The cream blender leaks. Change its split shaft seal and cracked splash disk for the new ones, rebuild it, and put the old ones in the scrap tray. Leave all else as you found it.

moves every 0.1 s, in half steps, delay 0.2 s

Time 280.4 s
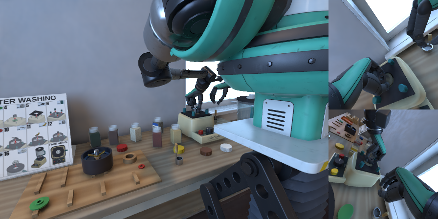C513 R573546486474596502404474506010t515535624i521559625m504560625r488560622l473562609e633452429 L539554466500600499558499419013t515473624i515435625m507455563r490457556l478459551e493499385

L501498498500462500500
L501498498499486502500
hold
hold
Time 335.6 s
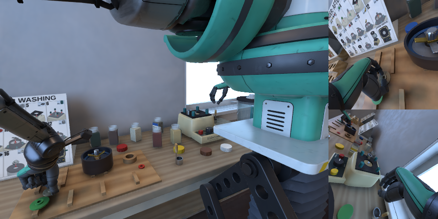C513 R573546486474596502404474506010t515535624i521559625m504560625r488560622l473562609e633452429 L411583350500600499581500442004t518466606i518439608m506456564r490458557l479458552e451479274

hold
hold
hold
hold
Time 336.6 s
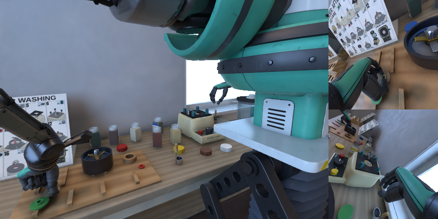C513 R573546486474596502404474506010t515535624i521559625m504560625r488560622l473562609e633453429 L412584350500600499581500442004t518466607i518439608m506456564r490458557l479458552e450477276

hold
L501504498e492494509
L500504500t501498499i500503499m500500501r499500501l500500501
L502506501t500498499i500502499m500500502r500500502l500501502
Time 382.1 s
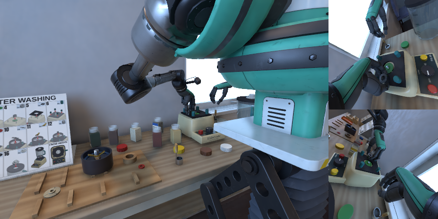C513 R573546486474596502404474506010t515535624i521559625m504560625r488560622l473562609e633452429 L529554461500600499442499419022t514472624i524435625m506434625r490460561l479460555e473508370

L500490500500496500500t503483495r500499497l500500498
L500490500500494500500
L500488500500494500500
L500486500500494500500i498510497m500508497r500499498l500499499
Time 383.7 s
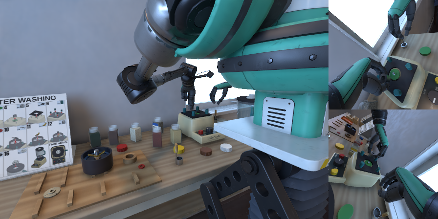C513 R573546486474596502404474506010t515535624i521559625m504560625r488560622l473562609e633452429 L532548463500600500490500400022t515472624i524435625m506434625r490457556l478458551e477508373

L509500504499466502500
L509500501500466500500
L509498501500466500500
L508498503502466501500
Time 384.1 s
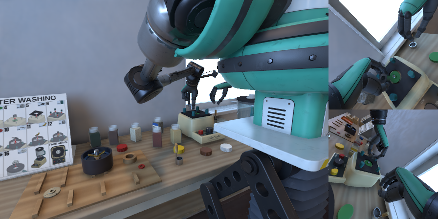C513 R573546486474596502404474506010t515535624i521559625m504560625r488560622l473562609e633452429 L534548464500600500514499401022t515472624i524435625m506434625r490457556l478458551e483509375

L508500503502464501500
L508502503499464502500
L509500504499466502500
L509498504500466500500i497512496e530482520
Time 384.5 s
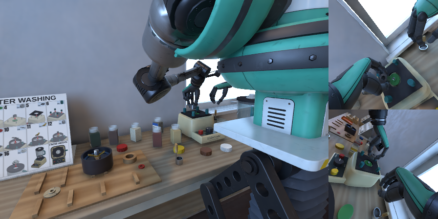C513 R573546486474596502404474506010t515535624i521559625m504560625r488560622l473562609e633452429 L536548465500600500538500408022t515472624i524435625m505434625r490457556l478458551e490509378

L509500504500466500500e526472523
L507500505500466500500e527468524
L507500505500466500500e531470522
L506502502500466500500e532472520
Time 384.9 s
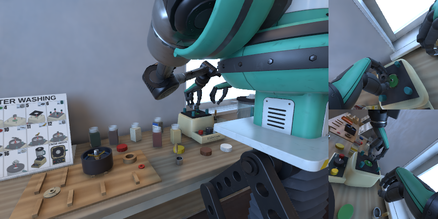C513 R573546486474596502404474506010t515535624i521559625m504560625r488560622l473562609e633452429 L538548466500600500559500420022t515472624i523435625m505435625r490457556l478458551e496505382

L506502502499466502500e532472520
L504506501499472502500e530474516
L503510502500478500500e525478513
L502508501500484500500e517482507
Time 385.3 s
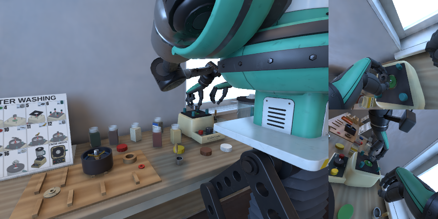C513 R573546486474596502404474506010t515535624i521559625m504560625r488560622l473562609e633452429 L539549467500600500577500436022t515472624i523435625m505435625r490457556l478458551e502499386

L500508500500490500500e511488505
hold
L500500500500498500500
hold
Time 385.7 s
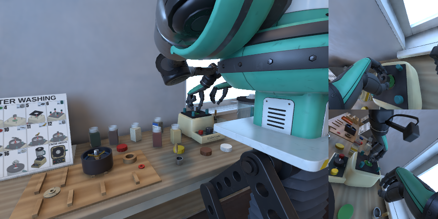C513 R573546486474596502404474506010t515535624i521559625m504560625r488560622l473562609e633452429 L539551467500600500583500444022t515472624i523435625m505435625r490457556l478458551e505497387

hold
L500498500
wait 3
L499500497503500499500
Le489492502
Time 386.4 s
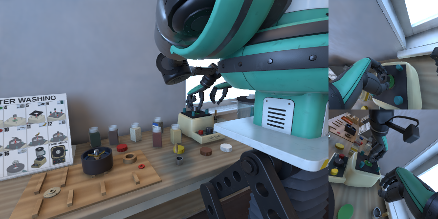C513 R573546486474596502404474506010t515535624i521559625m504560625r488560622l473562609e633452429 L539551467500600500583500444022t515472624i523435625m505435625r490457556l478458551e505497387

L499500497503500499500
L499498497503500499500t501481494m501508497e489488502
L501500496504500498500e487492501
L499500497e489490502
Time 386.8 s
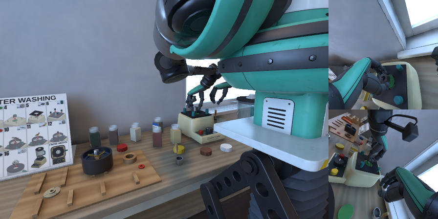C513 R573546486474596502404474506010t515535624i521559625m504560625r488560622l473562609e633452429 L539551467500600502583501444022t515472624i523435625m506435625r490457556l478458551e503495387

L501502498e495492504
L500502500e499494502
L500502500e502498501
L500502500e502498501
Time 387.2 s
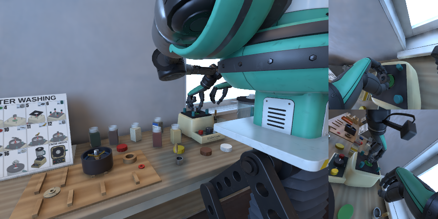C513 R573546486474596502404474506010t515535624i521559625m504560625r488560622l473562609e633452429 L539551466501600503583501444023t514473624i523436625m507434625r490457556l478458551e502494388

hold
L501502498
hold
L500502500
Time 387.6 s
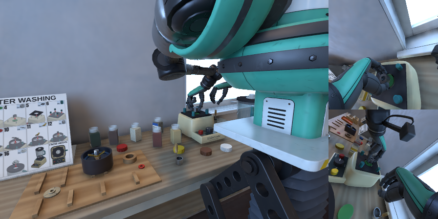C513 R573546486474596502404474506010t515535624i521559625m504560625r488560622l473562609e633452429 L539552466501600503583501444023t514473624i523436625m507434625r490457556l478458551e502494388

L500504500
L500504500
L500504500
hold
L501502498
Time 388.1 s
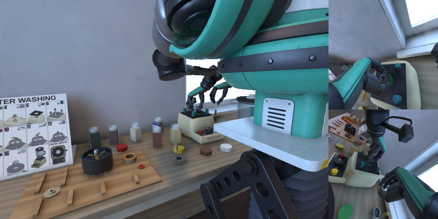C513 R573546486474596502404474506010t515535624i521559625m504560625r488560622l473562609e633452429 L539553467501600503583501445023t514473624i523436625m507434625r490457556l478458551e502494388

L500504500t504481494i499511497
hold
L500498500
hold
L500500500
hold
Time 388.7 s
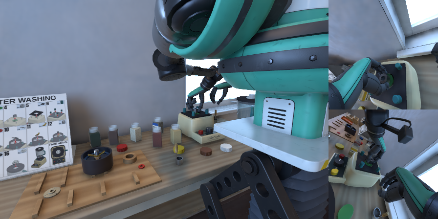C513 R573546486474596502404474506010t515535624i521559625m504560625r488560622l473562609e633452429 L539553466501600503583501444022t515472624i524435625m507434625r490457556l478458551e502494388

hold
hold
L500500500500502500500
L500502500500508500500
L500502500500516500500
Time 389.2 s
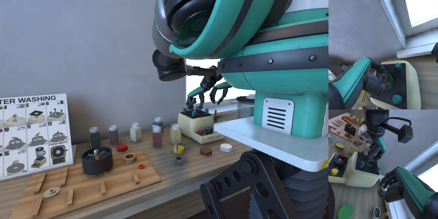C513 R573546486474596502404474506010t515535624i521559625m504560625r488560622l473562609e633452429 L539553466501600503583501444022t515473624i524436625m507434625r490457556l478458551e502494388

L500502500500524500500
L500502500500530500500
L500502500500534500500
L500502500500536500500
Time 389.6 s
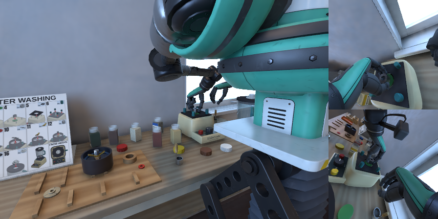C513 R573546486474596502404474506010t515535624i521559625m504560625r488560622l473562609e633452429 L539553466501600503572501430022t516472624i524436625m507435625r490457556l478458551e497494387

L500502500500536500500
L500502500500536500500
L500502500500536500500
L500502500500536500500
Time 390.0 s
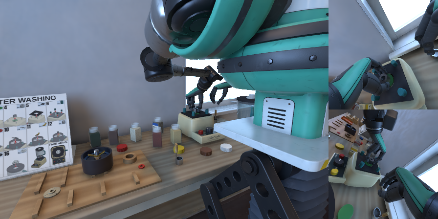C513 R573546486474596502404474506010t515535624i521559625m504560625r488560622l473562609e633452429 L539553466502600503555501416022t516472624i524436625m507435624r490457556l478458551e490495385

L500504500500536500500
L500502500500536500500
L500502500498536499500
L500502500498536499500
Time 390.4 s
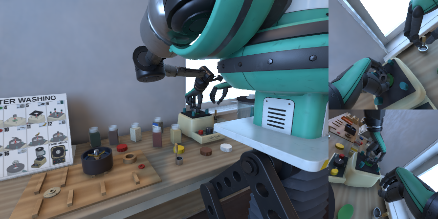C513 R573546486474596502404474506010t515535624i521559625m504560625r488560622l473562609e633452429 L539553466502600502533502405022t516472624i524436625m507435624r490457556l478458551e484494383

L500502500500536500500
L500502500500536500500
L500504500500536500500t500481494
L500502500500536500500
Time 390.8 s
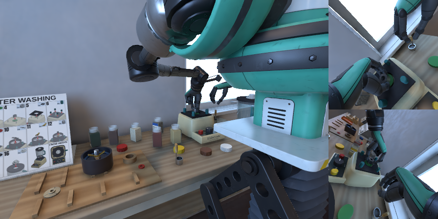C513 R573546486474596502404474506010t515535624i521559625m504560625r488560622l473562609e633452429 L539553466502600501508501400022t516472624i524436625m507435624r490457556l478458551e479494381

L500502500500536500500
L500502500500536500500
L500502500500536500500
L500504500498536499500
